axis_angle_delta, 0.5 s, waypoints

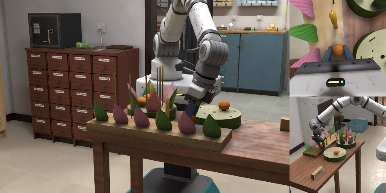R 600 306 50, 0 -32 -95, -100 0 0, 37. Base. Camera 1652 672 388, -87 -43 -23, -44 90 -1

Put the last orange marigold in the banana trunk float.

position: -3.2 0.1 3.7; gripper: 3.3
